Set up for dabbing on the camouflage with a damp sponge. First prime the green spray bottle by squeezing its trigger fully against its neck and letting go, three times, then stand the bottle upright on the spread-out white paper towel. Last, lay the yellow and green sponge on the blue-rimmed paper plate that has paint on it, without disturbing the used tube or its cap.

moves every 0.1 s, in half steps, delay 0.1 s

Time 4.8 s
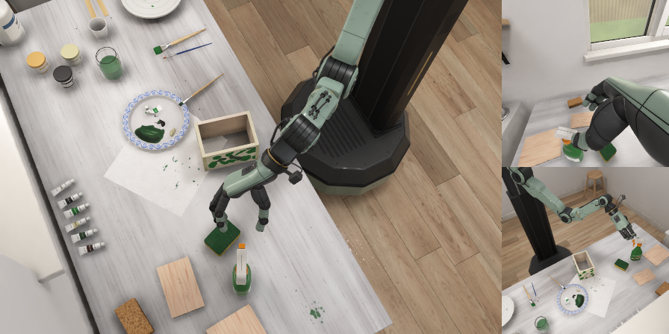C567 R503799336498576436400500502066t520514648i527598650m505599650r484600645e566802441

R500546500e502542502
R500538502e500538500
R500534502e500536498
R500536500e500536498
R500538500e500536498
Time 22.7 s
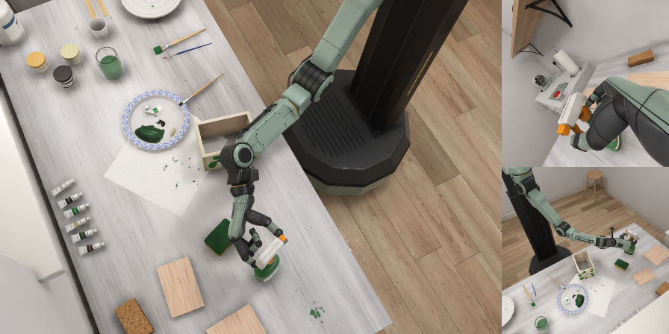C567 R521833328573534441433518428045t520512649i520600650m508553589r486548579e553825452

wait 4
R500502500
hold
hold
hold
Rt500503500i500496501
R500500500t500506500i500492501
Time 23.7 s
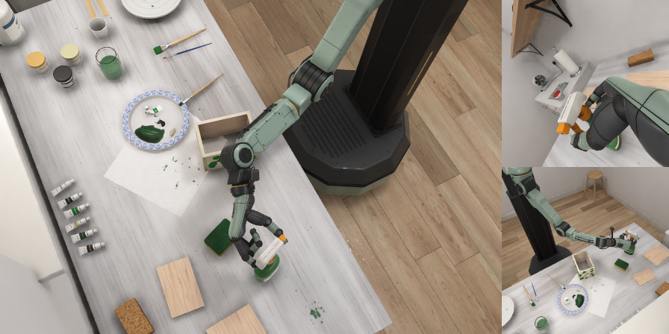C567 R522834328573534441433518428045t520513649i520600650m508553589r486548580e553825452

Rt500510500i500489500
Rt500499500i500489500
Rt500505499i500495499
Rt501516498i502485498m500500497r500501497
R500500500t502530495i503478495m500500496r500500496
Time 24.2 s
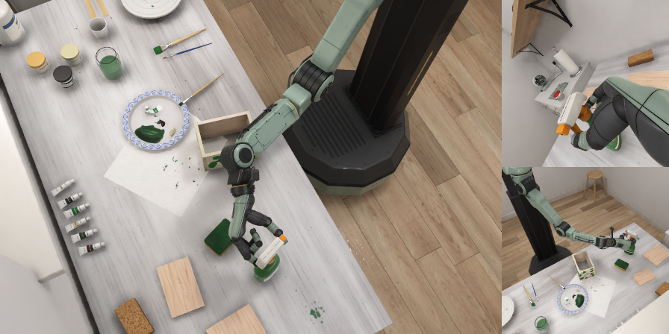C567 R522834328573534441433518428041t519513649i520593651m508553589r486548580e553825452

Rt502530495i503474495
Rt503529494i503471493m500500496r500500497
R498498500i503471493m500500496r500500497
Rm500500496r500500497
R498498498t504526494m500500496r500501497
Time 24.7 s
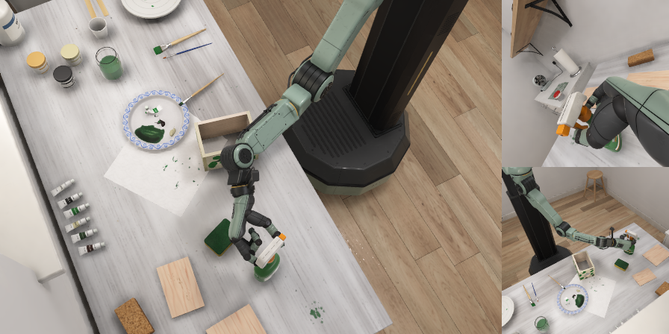C567 R521834328573534441433518428029t519523648i519589649m508553582r486548574e553824452

Rm500500496r500501497
R500498500
Rm500501497r500501497
hold
hold
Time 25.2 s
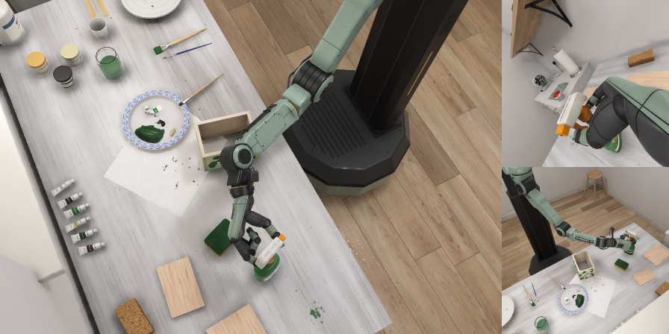C567 R521834328573534441433518428029t519523648i519589649m508553577r486550570e553824451

Rr500502498
hold
R500496502
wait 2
Rt503520496i503479496
Rt501507499i501493499
R500498502t500499500i500501500
hold
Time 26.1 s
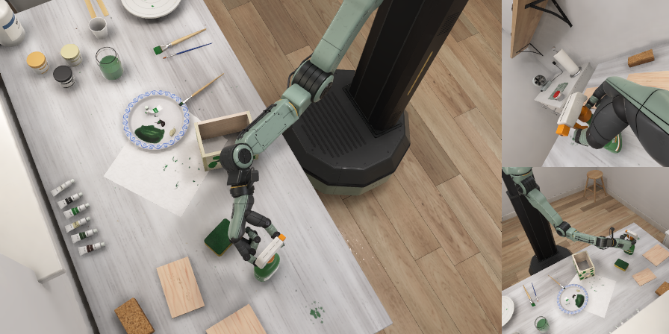C567 R521834328573534441433518428031t518522648i519590650m508554576r486552567e553824452

R500500502t500503500
Rt500504500i501497500
Rt500503500i501499500
Rt499500500i501503500m500499504r500498504
Rt499498500i500506500m500499508r500497507
Rt499497500i500506500m500498509r500497508
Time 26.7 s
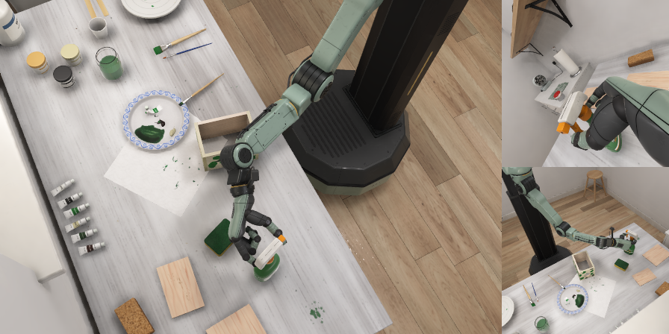C567 R521833328573534441433518428041t520515649i519596650m508553577r486552568e553824452

Ri500502500m500500507r500499507
Rt500499499m500500505r500499505
Rt501501499m500501504r500500504
hold
R500500502t501502500
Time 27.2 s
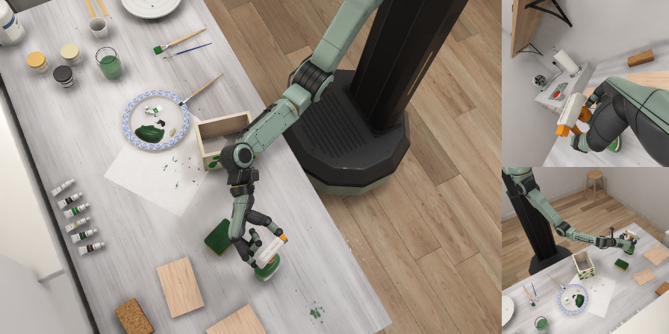C567 R521834328573534441433518428046t519511648i519600650m508552589r486548579e553824452

R502500502
hold
Rt500502501
hold
hold
Rt500502500
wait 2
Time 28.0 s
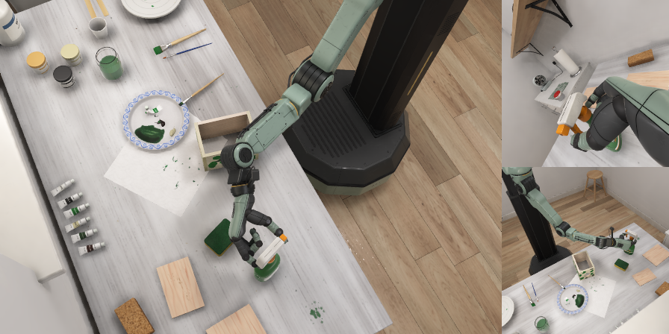C567 R522834328573534441433518428045t520513649i519600650m508553589r486549579e553825452

hold
Rt500501500i500496500
R500502498t499500500i500493500
Rt500499500i500490500
Rt500501500i500489500
Rt500501500i500493500
Rt500512499i501492499m500500499r500500499
Rt501523498i502483497m500499496r500500496
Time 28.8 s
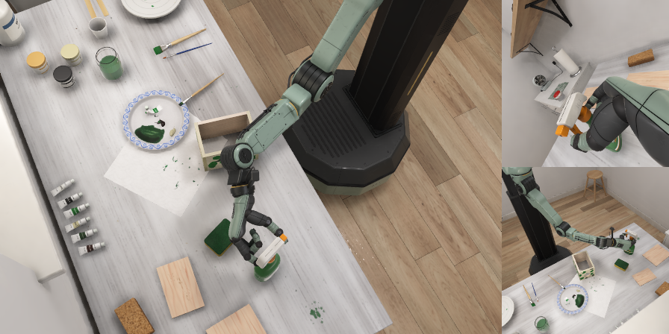C567 R522834328573534441433518428042t519511649i519591650m508553589r486549579e553824452

Rt502532495i504474494
Rt502528496m500500496r500500496
R498498500t503528494i504470492m500500496r500500497
Rt503527495i504471492m500500496r500500497
R498496498m500500496r500501497
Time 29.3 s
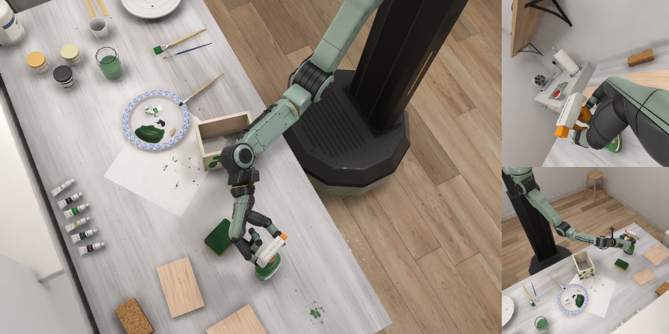C567 R522834328573534441433518428030t518520648i520587650m508552584r486549574e553825452

Rt504527495m500500496r500501497
hold
Rm500500497r500501497
hold
Rm500501498r500501498
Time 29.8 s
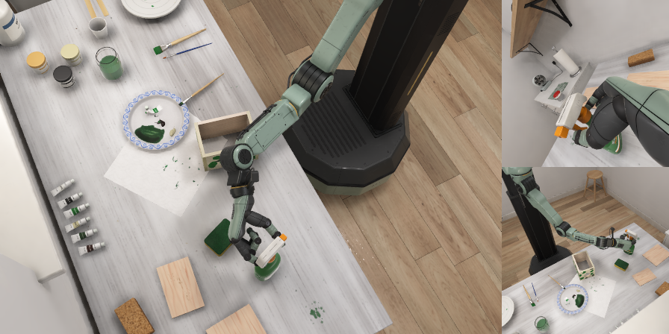C567 R521834328573534441433518428030t519520649i519587650m508552578r486550570e553824451

hold
hold
R498494502
hold
hold
R500496502
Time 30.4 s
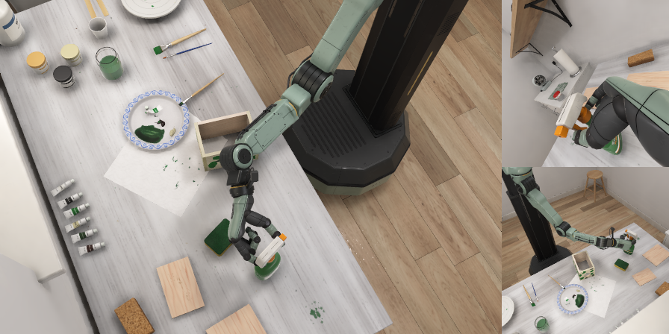C567 R521834328573534441433519428031t519520649i519587650m508553577r486551568e553824451

hold
Rt503521496i503479495m500501499r500501499
Rt501507499i501493499m500500499r500500499
Rt500499500i500501500m500499500r500499500
Rm500499501r500499501
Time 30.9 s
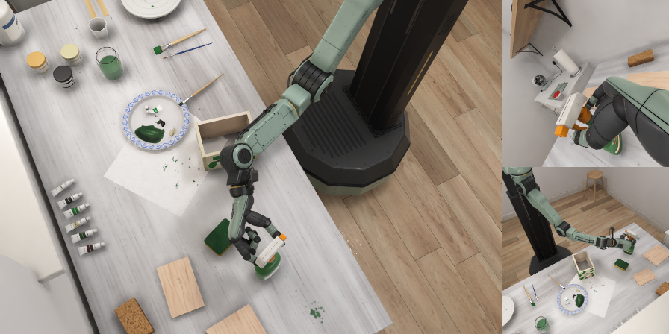C567 R521833328573534441433519428037t519516649i519591650m508553576r486551567e553824452

Rt500502500
Rt500504500i501496500
Rt500502500i501498500
Rt500500499i501504500m500500504r500499503
Rt500497500i501509500m500500507r500499506
Rt500493500i500514500m500500507r500499507
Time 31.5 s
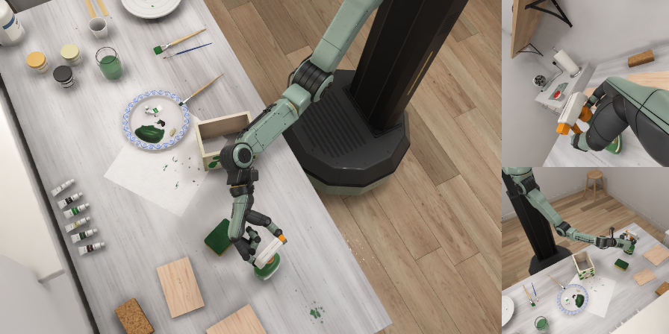C567 R521833328573534441433518428044t519512648i520596650m508553580r486550571e553824452

Rt500489500i500513500m500500507r500499507
Rt501487500i500510500m500500506r500499505
Rt501487500i500509500
Rt501493500i500507500r500500502
Rt500499500
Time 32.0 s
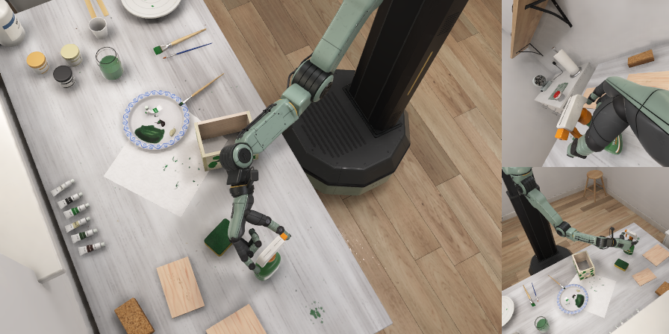C567 R521833328573534441433518428069t520495649i519613650m508553589r487548579e553824452

Rt500503500
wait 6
R498498502
R489494511
R475486520
R466478528
R462472530
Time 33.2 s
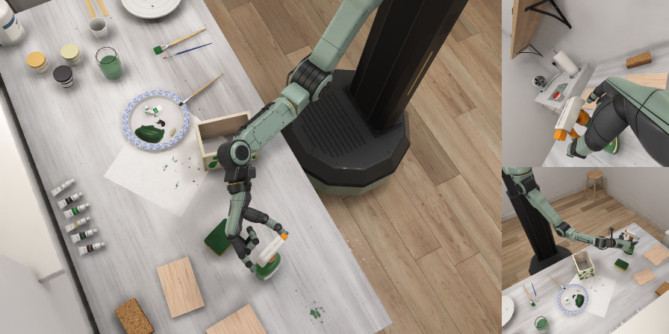C567 R518832330573534441433518428068t520497649i520616650m508553589r486549580e551824452

R465472526
R473474522
R487486513
hold
hold
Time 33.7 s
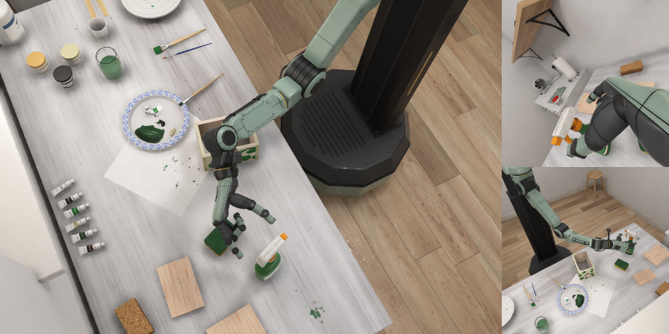C567 R511825337573534441433518428068t520497649i520616650m508553589r486549580e547823455

hold
hold
R500500500
R500502498
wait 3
Rm499500502
Rt500497500i502503500m499501514r500499506
Rt500494500i505506500m498512538r499503531
